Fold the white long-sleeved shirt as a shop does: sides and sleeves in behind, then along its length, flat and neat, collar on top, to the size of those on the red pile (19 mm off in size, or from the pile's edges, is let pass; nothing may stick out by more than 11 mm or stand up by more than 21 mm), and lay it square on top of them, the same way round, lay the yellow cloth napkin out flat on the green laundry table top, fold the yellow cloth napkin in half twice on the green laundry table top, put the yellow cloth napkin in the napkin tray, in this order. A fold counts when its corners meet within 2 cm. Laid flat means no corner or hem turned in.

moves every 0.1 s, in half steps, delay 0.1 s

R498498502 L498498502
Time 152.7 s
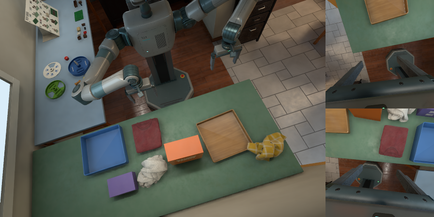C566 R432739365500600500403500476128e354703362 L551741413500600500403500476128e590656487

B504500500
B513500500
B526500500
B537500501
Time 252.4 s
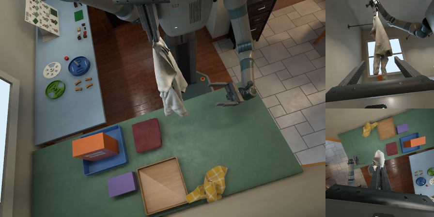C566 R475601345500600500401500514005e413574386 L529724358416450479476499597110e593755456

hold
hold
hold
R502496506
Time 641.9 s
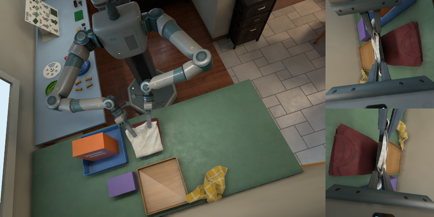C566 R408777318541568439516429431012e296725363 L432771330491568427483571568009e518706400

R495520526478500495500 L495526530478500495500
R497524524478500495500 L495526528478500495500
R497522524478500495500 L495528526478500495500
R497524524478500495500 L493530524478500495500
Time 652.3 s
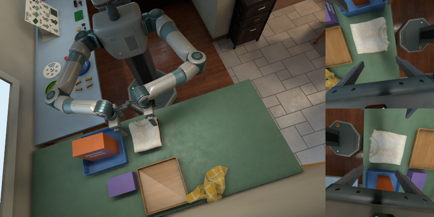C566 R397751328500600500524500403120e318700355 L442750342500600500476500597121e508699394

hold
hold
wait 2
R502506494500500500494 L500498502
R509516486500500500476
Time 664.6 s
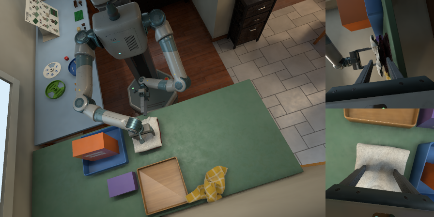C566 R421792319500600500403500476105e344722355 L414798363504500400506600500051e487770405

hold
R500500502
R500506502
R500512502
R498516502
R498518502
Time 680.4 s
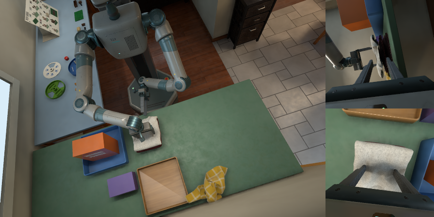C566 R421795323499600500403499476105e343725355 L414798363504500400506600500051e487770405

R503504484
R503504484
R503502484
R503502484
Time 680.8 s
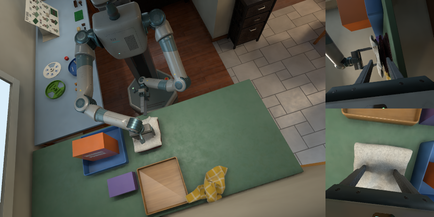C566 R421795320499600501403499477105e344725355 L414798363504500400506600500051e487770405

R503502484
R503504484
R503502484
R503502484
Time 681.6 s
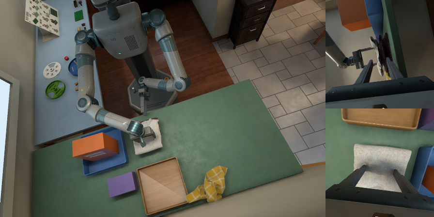C566 R422795316499600501403499477105e348724355 L414798363504500400506600500051e487770405

hold
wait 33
R498502500
R498502504
R496502508
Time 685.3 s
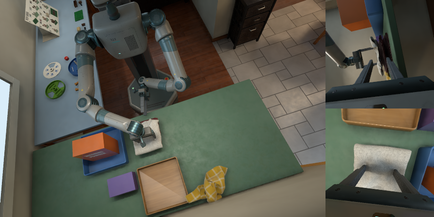C566 R422795315499600500403499477105e348724355 L414798363504500400506600500051e487770405

R496502512
R495504516
R495504518
R495502520
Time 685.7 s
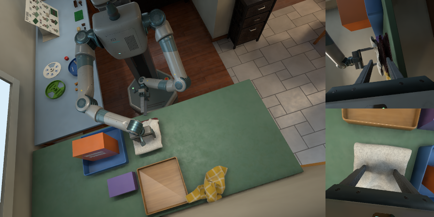C566 R422795317500600499403499476105e346725355 L414798363504500400506600500051e487770405

R493502520
R493502520
R493504520
R495504520
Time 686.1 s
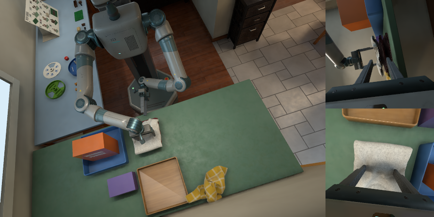C566 R421795319500600499403500476105e344725355 L414798363504500400506600500051e487770405

R495504520
R495504520
R495504520
R495504520
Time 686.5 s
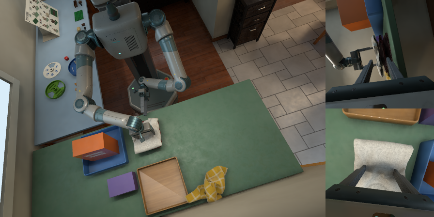C566 R421795322500600499403500476105e342726355 L414798363504500400506600500051e487770405

R495504520
R493504520
R493504520
R495504520
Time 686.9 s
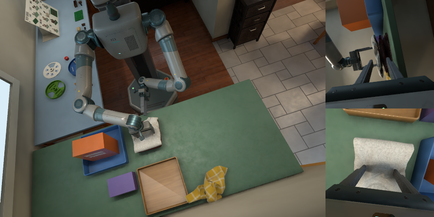C566 R420795324500600499403500476105e341726355 L414798363504500400506600500051e487770405

R495504520
R495504520
hold
hold
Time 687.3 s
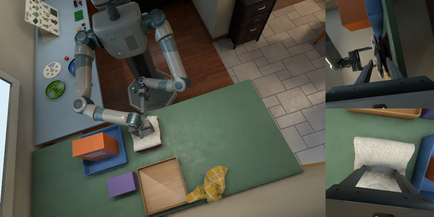C566 R420795327500600499403500476105e340726355 L414798363504500400506600500051e487770405

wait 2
R498502506
R496492504
R496480502
R496458496504500498500
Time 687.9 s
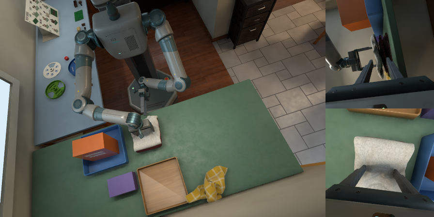C566 R419794327500600499403500476105e339726355 L414798363504500400506600500051e487770405

R498436492504500498505
R500418488
R501412486
R503410484
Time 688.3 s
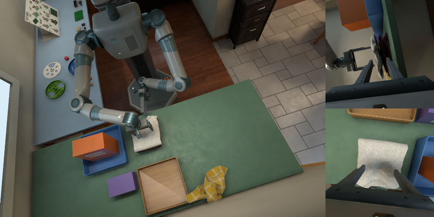C566 R419784325501600501403501476110e339722354 L414798363504500400506600500051e487770405

R501416482e518446495
R503432482
R501452486
R502474494
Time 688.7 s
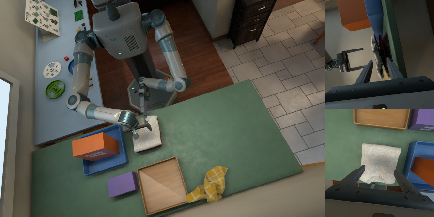C566 R420770322500600501403501476110e341713354 L414798363504500400506600500051e487770405

R500488498
hold
hold
hold
R500502512
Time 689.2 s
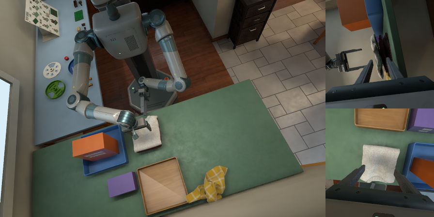C566 R420768321501600501403501476110e342711354 L414798363504500400506600500051e487770405

R497506526500500500497
R494514542500500500507
R490520556500502500497
R490530560
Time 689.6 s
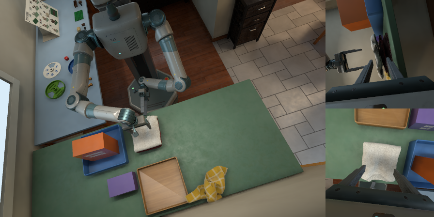C566 R419770326501600501403501476107e340712354 L414798363504500400506600500051e487770405

R490538558500500502500
R492544550
R494548542500500500496
R495550530498500500500
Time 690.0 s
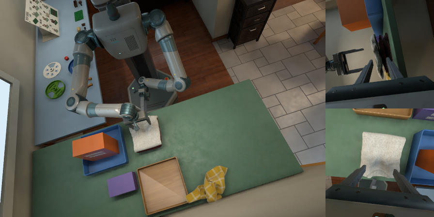C566 R418777335500600500403500476100e336717354 L414798363504500400506600500051e487770405

R493552522
R495554516
R498556512e498528506
R500548508
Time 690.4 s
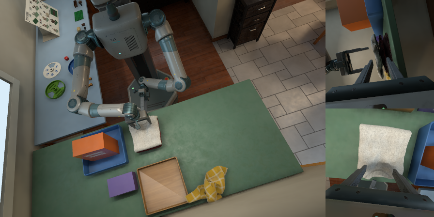C566 R417786338500600500403500477100e334723355 L414798363504500400506600500051e487770405

R498534504
R498520504
hold
hold
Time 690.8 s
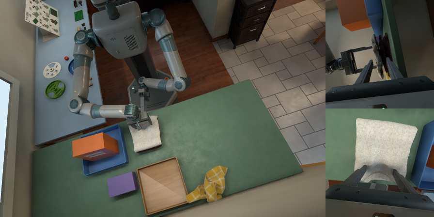C566 R416792339500600500403500476100e333726355 L414798363504500400506600500051e487769405

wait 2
R500504502
R500510502
R500514502
R500516502
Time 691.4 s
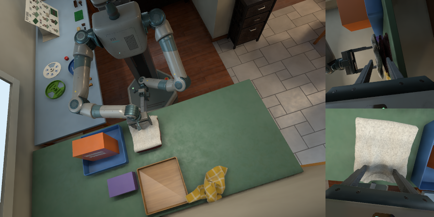C566 R416794339500600500403500476100e333727356 L414798363504500400506600500051e487769405

R500508502
R500502504
hold
hold
R500502506
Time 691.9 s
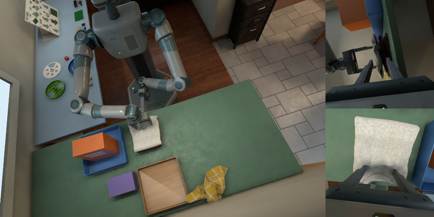C566 R416795339500600499403500476100e334728356 L414798363504500400506600500051e487769405

R498502512
R497504516
R497502518
R495502518
R495502518
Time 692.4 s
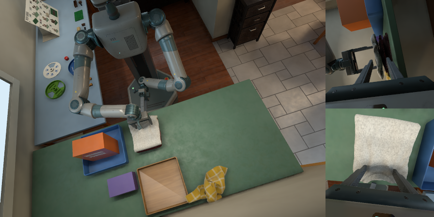C566 R416795340500600499403500476100e333728356 L414798363504500400506600500051e487769405

R495504518
R495502516
R495502516
R495502518
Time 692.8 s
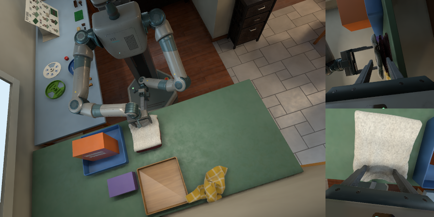C566 R416795343500600499403500476100e332729356 L414798363504500400506600500051e487769405

R495502518
R495502518
R495502516
R495502516
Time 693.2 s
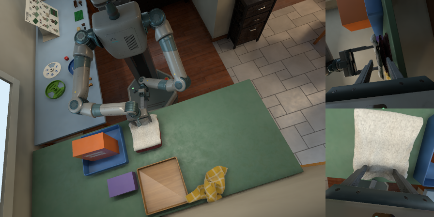C566 R415795345500600499403500476100e331729356 L414798363504500400506600500051e487769405

R495502516
R495502516
hold
R498502508
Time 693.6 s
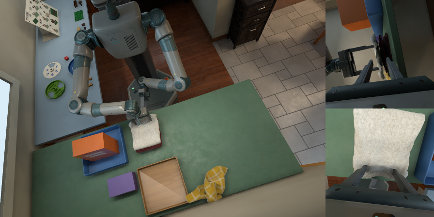C566 R415796347500600499403500477100e330730356 L414798363504500400506600500051e487769405

hold
hold
hold
R498488504502500500505
R498474502502500500506
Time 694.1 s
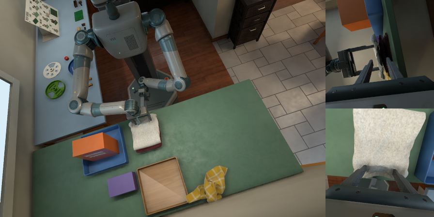C566 R414796348500600500403500477101e330730356 L414798363504500400506600500051e487769405

R498452500
R500440496500498502504
R500446490
R505464482502500502503
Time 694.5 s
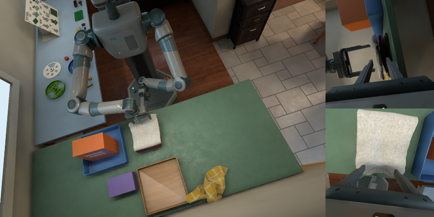C566 R414788347500600500403500476110e330727356 L414798363504500400506600500051e487769405

R512482458502500500500
R518492437500500500503
R521498427
R521500429
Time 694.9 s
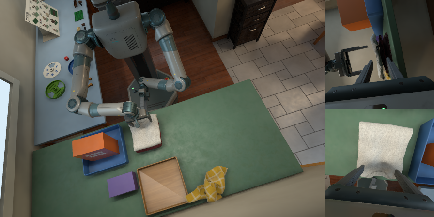C566 R416785339499600501403500476116e333724355 L414798363504500400506600500051e487769405

R514512446
R507526464
R501536482
R500534494
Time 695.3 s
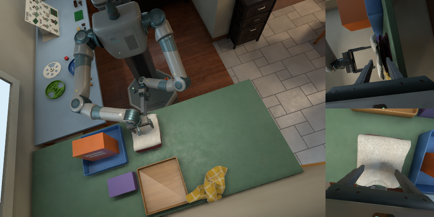C566 R419788330499600501403500476116e338724355 L414798363504500400506600500051e487769405

R500522500
hold
hold
hold
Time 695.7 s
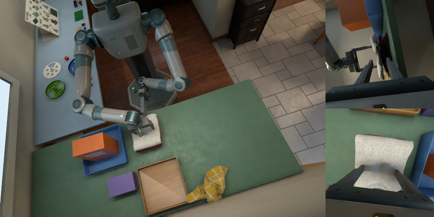C566 R419792330499600501403500476116e338726355 L414798363504500400506600500051e487769405

hold
hold
hold
R498498500
hold
hold
R500498502
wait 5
R500502502
R500508502
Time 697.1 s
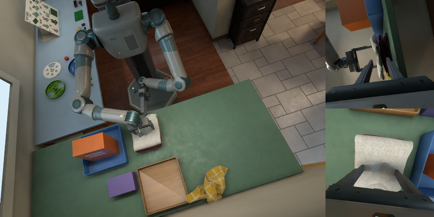C566 R419792329499600500403500476116e338726355 L414798363504500400506600500051e487769405

R500514502
R500516502
R500514502
hold
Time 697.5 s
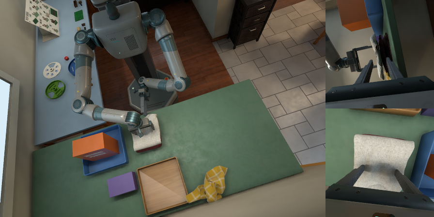C566 R419794329499600500403499476116e338728356 L414798363504500400506600500051e487769405

R498502502
hold
R500502498
R502502494
R502502490
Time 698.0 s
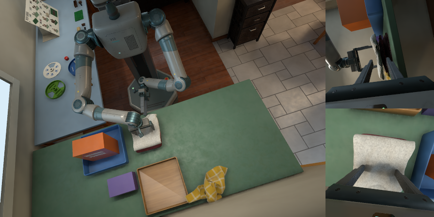C566 R419795329499600500403499476116e338728356 L414798363504500400506600500051e487769405

R503502486
R503502486
R503502484
R505502484
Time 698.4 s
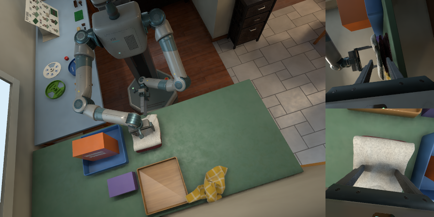C566 R419795327499600501403499476116e340728356 L414798363504500400506600500051e487769405

R505502484
R505502486
R505502486
R505502484
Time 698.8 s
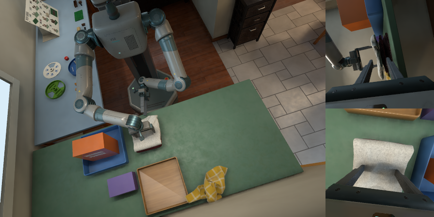C566 R420795325499600501403499476116e341728356 L414798363504500400506600500051e487769405

R505502484
R503502484
R503502484
R503502484
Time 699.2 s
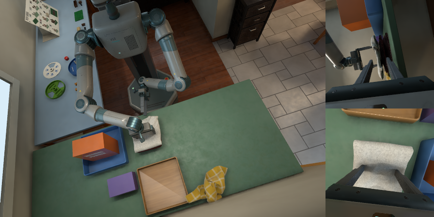C566 R420795322499600501403499476116e343727356 L414798363504500400506600500051e487769405

R505502484
R505502484
R505502484
R505502482
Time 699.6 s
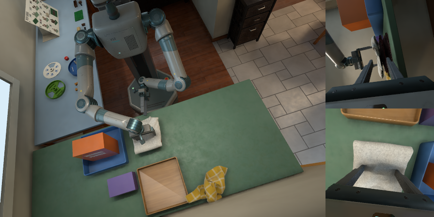C566 R421795320499600501403499476116e345727356 L414798363504500400506600500051e487769405

R505500482
R503502482
R503502484
R503502484
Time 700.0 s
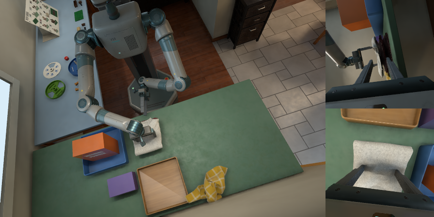C566 R422795317499600501403499476116e347727356 L414798363504500400506600500051e487769405

R505500484
R502502488
hold
hold
